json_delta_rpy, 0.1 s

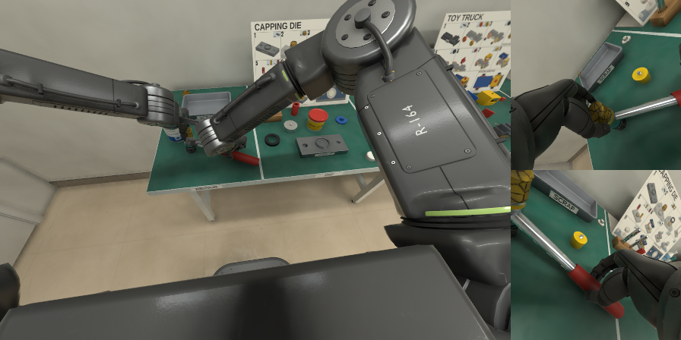R 496 18 36, 0 0 -100, 92 -40 0, 19, tips 12 22 104, 19 54 106, 6 54 105, -9 36 47, -18 35 43. L 548 156 96, 5 13 -99, -100 5 -5, 23, tips 13 -14 105, 13 -64 106, 6 -37 62, -8 -34 54, -18 -33 50. Base. Camera 123 -8 489, 54 -7 -84, -13 -99 0

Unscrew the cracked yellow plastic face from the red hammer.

{"right": {"grip": 0.05}, "left": {"position": {"x": -0.3, "y": -0.2, "z": -0.4}, "grip": 0.27, "thumb": {"thumb_x": 0.0, "thumb_y": -2.6, "thumb_z": 0.0}, "index": {"index_x": -0.1, "index_y": 2.0, "index_z": 0.0}}}
